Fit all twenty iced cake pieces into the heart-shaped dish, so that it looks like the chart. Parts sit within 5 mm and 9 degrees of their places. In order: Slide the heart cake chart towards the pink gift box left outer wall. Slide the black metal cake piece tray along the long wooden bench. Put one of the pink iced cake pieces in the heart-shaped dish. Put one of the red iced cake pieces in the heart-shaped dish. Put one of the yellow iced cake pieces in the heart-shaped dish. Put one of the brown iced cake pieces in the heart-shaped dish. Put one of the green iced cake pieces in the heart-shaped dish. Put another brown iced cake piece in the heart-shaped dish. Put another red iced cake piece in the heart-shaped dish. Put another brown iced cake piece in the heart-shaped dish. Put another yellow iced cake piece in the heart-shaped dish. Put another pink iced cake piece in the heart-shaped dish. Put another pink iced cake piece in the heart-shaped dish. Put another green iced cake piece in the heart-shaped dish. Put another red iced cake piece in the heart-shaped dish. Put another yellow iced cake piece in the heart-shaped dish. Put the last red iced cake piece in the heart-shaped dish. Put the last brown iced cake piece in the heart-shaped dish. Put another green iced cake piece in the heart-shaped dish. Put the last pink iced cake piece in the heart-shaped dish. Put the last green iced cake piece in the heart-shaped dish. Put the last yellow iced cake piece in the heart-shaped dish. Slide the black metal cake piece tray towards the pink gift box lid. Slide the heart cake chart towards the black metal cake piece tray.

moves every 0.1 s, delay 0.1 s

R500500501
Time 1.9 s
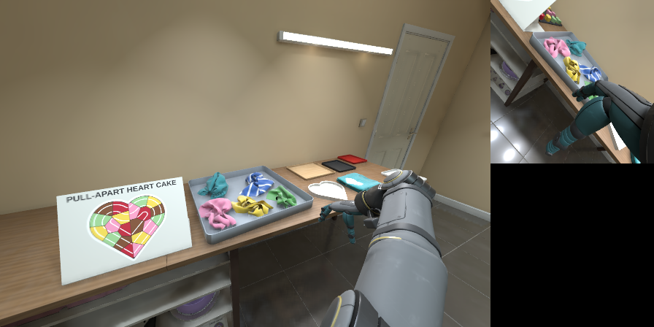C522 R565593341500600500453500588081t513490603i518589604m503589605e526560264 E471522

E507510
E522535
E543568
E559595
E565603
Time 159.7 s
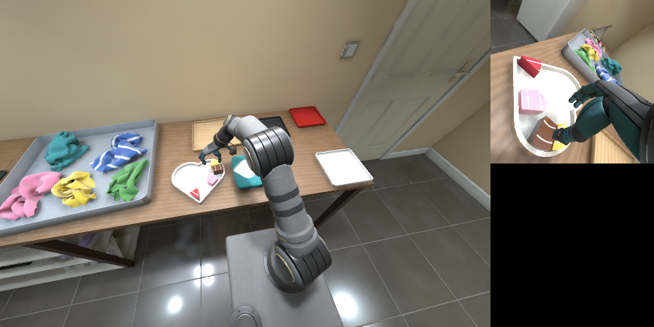C552 R458644362498600500400498491053t513507604i518572606m504572605e508563302 E490552

R453460485499520499500
R451467485499521500500
R449475485500521500500
R448484484500522500500
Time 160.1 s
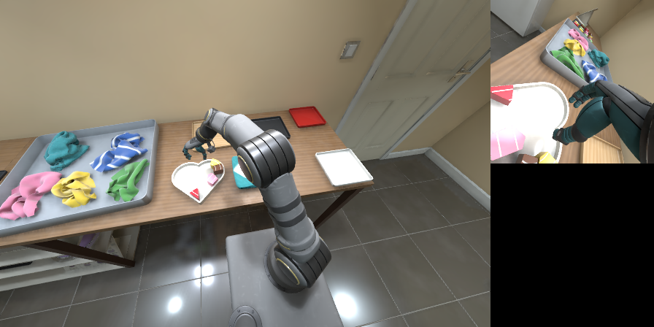C552 R444632358500600500401500512053t513507604i518572606m504572605e506559294 E490552

R447491483500522500500
R450496484500521501500e474506481
R456498485500518501500
R466499489501514501500
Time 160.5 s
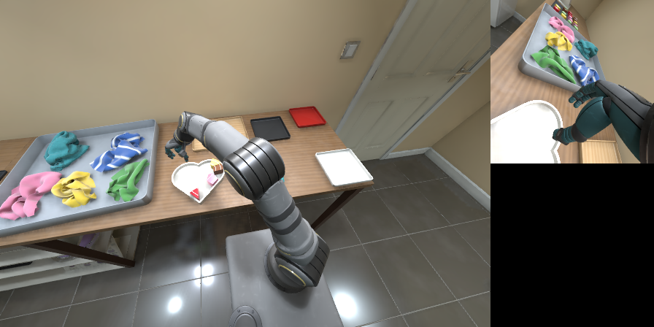C552 R428628353501600499406501534053t513507604i518572606m504572605e499559288 E490552

R476499491501510501500
hold
R494499498500503500500
hold
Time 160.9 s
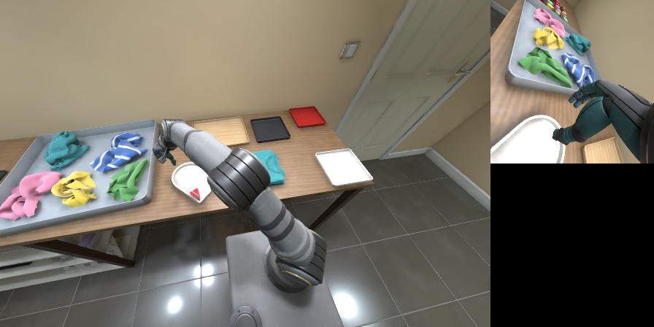C552 R419628350500600500411500546053t513507604i518572606m504572605e494561284 E490552

hold
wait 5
R502500501
hold
hold
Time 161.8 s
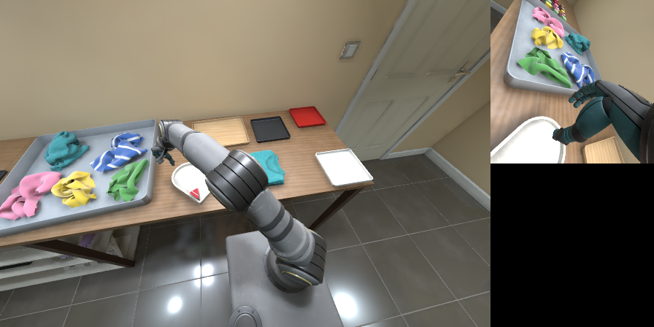C552 R418628350500600500412500547053t513507604i518572606m504572605e493561284 E490552

hold
hold
B500502500
B500506500
B500510500
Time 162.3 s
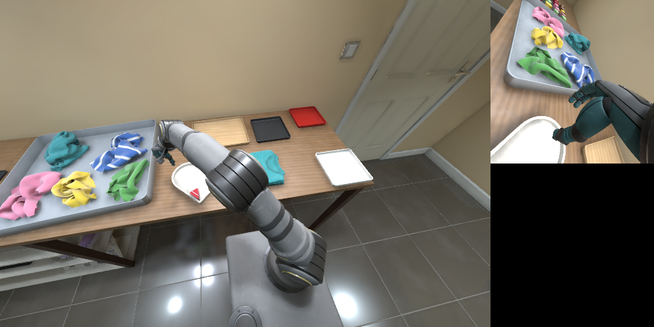C552 R418628350500600500412500547053t513507604i518572606m504572605e493561284 E490552

B500515500
B501519500
B501524500
B501528500
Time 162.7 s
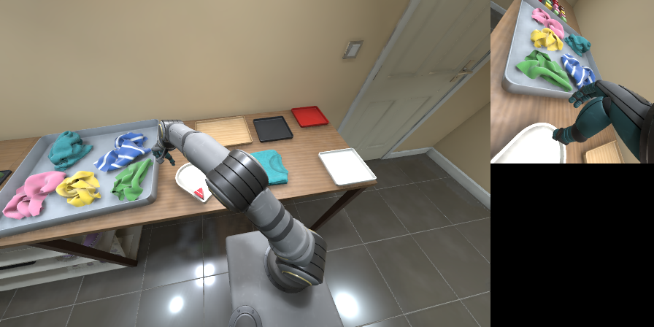C552 R418628350500600500412500547053t513507604i518572606m504572605e493561284 E490552

B500532500
B500536500
B501540500
B501544500
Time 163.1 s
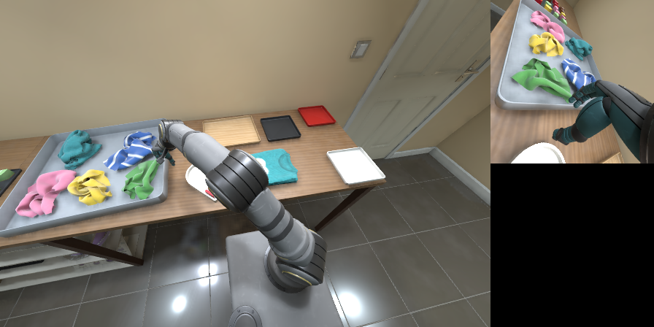C552 R418628350500600500412500547053t513507604i518572606m504572605e493561284 E490552

B501548501
B501552501
B501555500
B501558500
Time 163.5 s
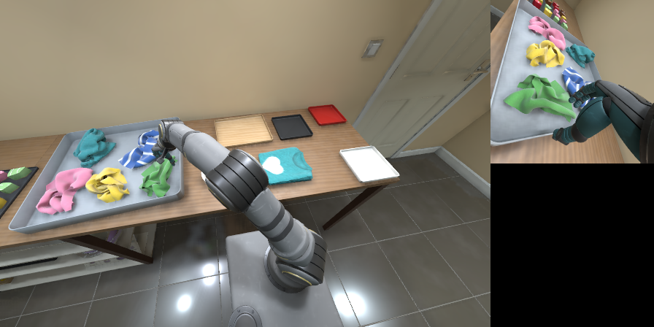C552 R418628350500600500412500547053t513507604i518572606m504572605e493561284 E490552

B501561500
B502564500
B502567500
B501569500
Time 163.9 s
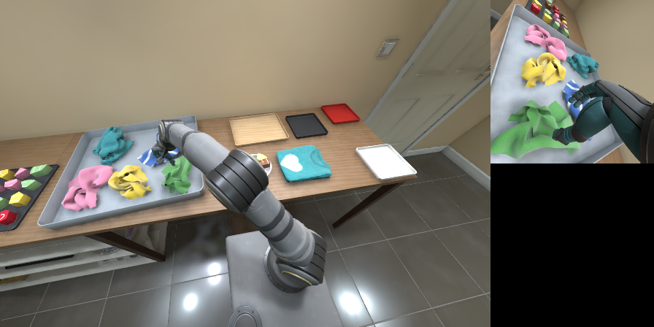C552 R418628350500600500412500547053t513507604i518572606m504572605e493561284 E490552

B501572500
B501574500
B502575501
B502576501
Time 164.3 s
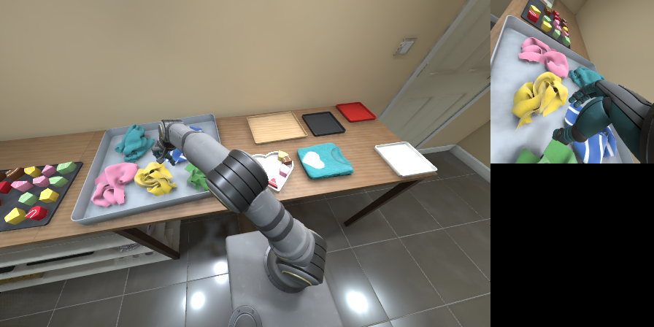C552 R418628350500600500412500547053t513507604i518572606m504572605e493561284 E490552

B502578500
B501580500
B501580500
B502581500
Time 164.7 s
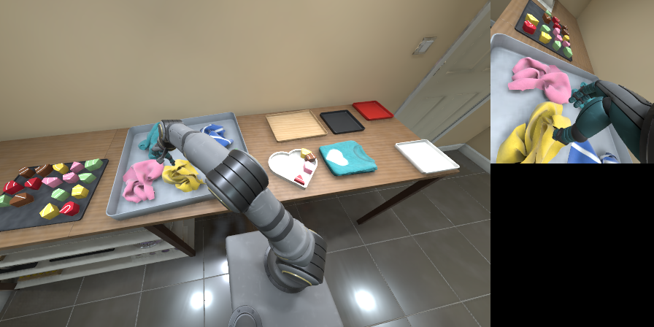C552 R418628350500600500412500547053t513507604i518572606m504572605e493561284 E490552

B502581500
B502581501
B501581501
B501581500
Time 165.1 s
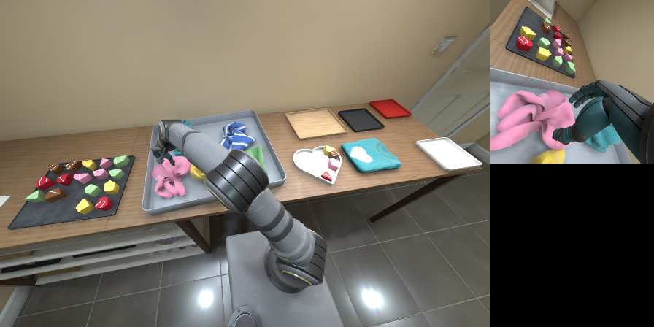C552 R419628350500600500412500547053t513507604i518572606m504572605e494561284 E490552

B502580500
B502579500
B502578500
B501577500
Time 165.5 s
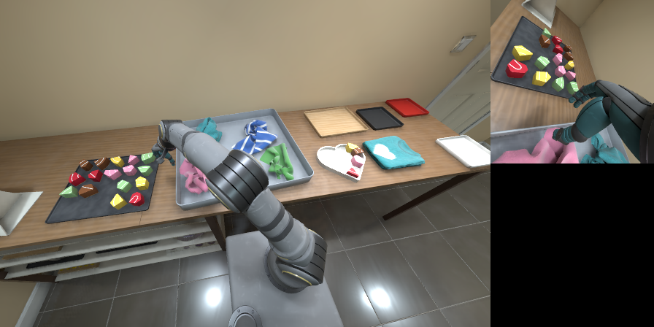C552 R419628350500600500412500547053t513507604i518572606m504572605e493561284 E490552

B501575501
B501573501
B502571500
B502568500
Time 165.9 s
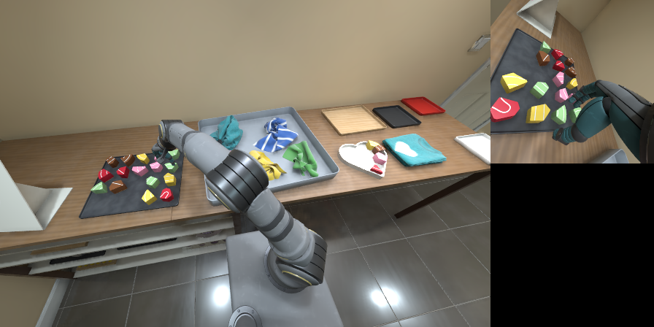C552 R419628350500600500412500547053t513507604i518572606m504572605e494561284 E490552

B501566500
B501563500
B501561500
B501557501
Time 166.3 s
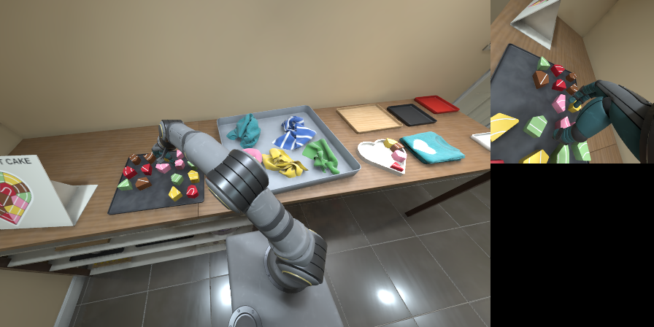C552 R419628350500600500412500547053t513507604i518572606m504572605e494561284 E490552

B501554500
B501551500
B501547500
B501543500
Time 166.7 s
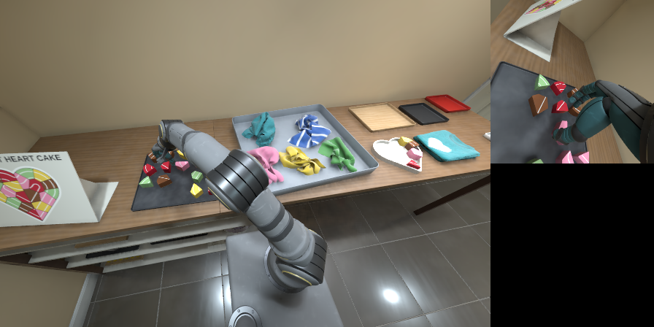C552 R419628350500600500412500547053t513507604i518572606m504572605e494561284 E490552

B501539500
B501536500
B501531501
B500527500
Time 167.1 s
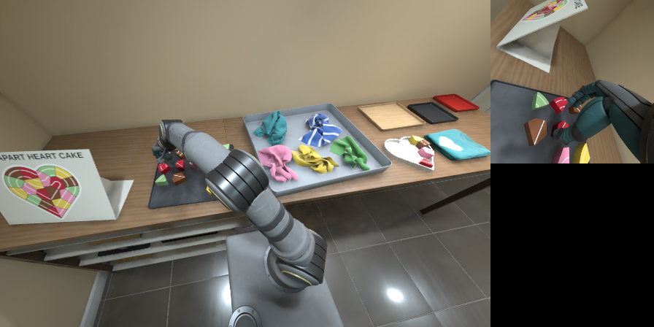C552 R419628350500600500412500547053t513507604i518572606m504572605e494561284 E490552

B500523500
B500519500
B501514500
B500509500
